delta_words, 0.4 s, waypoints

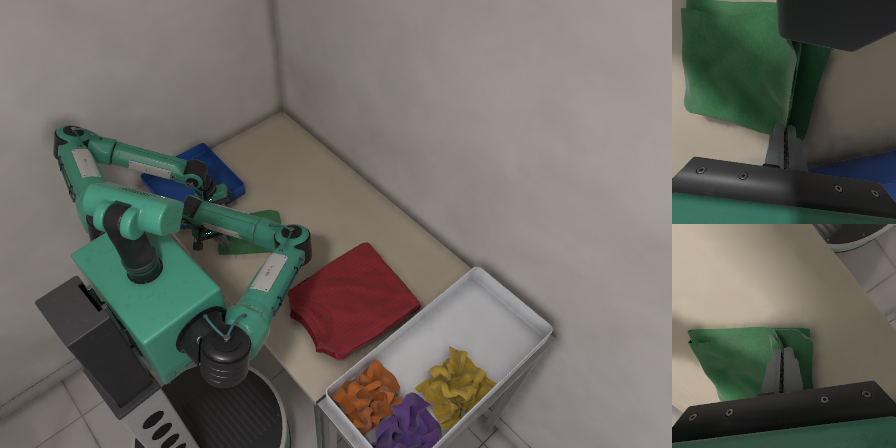R -375 1504 1094, 32 94 11, -94 33 -8, 2. L -387 1505 1213, 34 94 -6, -94 34 -8, 3. Base. Camera 1543, 0 79 61, 100 0 0

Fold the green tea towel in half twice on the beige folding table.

R left 1 down 2 tipright 1 close 2 L left 2 down 2 tipright 1 close 3 B500500500
